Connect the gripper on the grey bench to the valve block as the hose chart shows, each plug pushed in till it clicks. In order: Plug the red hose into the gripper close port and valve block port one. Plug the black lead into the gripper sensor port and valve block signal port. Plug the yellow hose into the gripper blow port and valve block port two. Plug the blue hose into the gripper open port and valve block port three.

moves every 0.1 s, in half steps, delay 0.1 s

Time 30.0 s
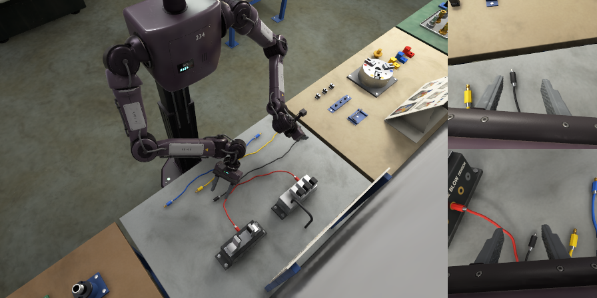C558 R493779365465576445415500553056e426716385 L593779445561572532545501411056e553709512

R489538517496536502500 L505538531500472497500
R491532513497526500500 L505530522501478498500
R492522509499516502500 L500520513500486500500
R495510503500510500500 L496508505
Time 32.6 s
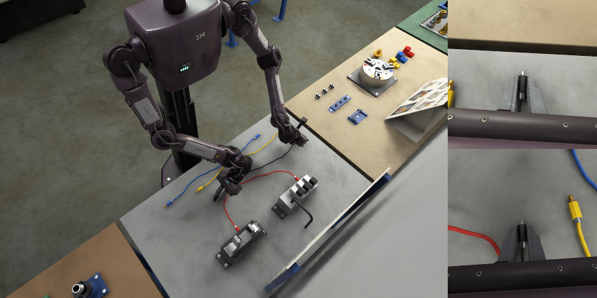C558 R489800367446573459440500580013e440720400 L600800453555571543561500421013e547716504

hold
hold
hold
L497496500
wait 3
R497490500500494500500 L496490499500506500500
R496480499500486500500 L491480495500514500500
R494470495500476500500 L485468490500522500500
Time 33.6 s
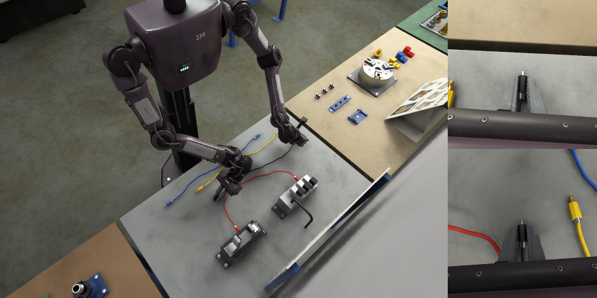C558 R489799367446573458438500579013e439720399 L599799453556571542560500420013e547716505

R494460492500468500500 L482460484500530500500
R493458489500466500500 L480458480500534500500
R495460488500466500500 L478458476500534500500
R495462488500464500500 L477460472500532500500
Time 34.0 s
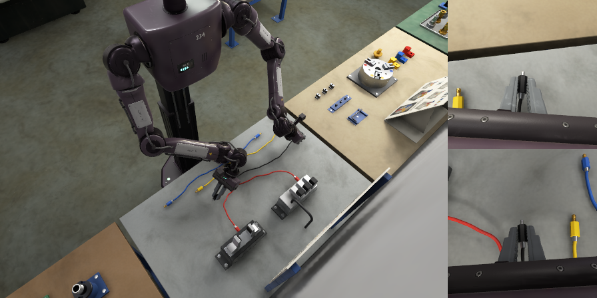C558 R489791366457574447423500563013e429719391 L596792449563571529542500409013e552711512

R496464483500464500500e466480460 L476464469500534500500e523476509
R496466480500464500500 L473466467500534500500e522476505
R496468480500464500500 L472466463498534499500e524474502
R497470479500464500500 L471466460498534499500
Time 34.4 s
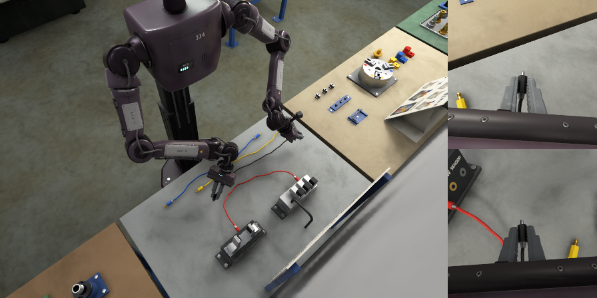C558 R488784362473574438408500540013e420714382 L591784443569572512517501401013e557704516

R498470477500464500500 L470470458500534500500
R500472476500464500500 L470472456500534500500
R499474473500464500500 L467472453500534500500
R499474470500464500500 L465474449500534500500
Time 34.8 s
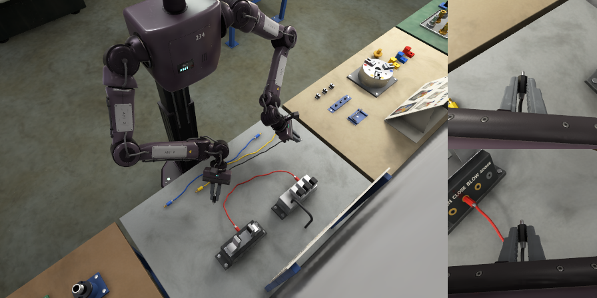C558 R488777356493574433400499509013e408708374 L584776432570571491488500401013e564697515

R499476470500464500500 L465478446500534500500
R499480470500464497500 L464480443500534500500
R499484467500464497500 L460482439500534500500
R500488463500464500500 L456486434500534500500
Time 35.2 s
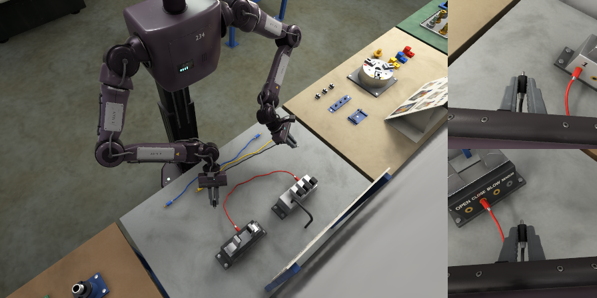C558 R489772350510574433401500485013e399705373 L578772421566571476466500406013e566695512

R501492459500464500500e452498519 L453492429500534500500
R501500456500466500500e459496517 L451500422500532500500
R501508453500466500500 L446506415499532502500
R503516450500470500500 L445516411499528502500
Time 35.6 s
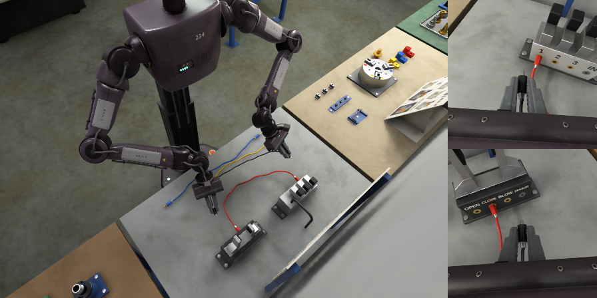C558 R489771341527574438409499459013e388703376 L568771405558571461443501418013e566698505

R503526450501474498500 L448528411500524500500
R509538450501478498500 L456538413498522499500
R512548449498480499500 L465548420497520500500e467534437
R514554459498484499500 L481554436499514502500
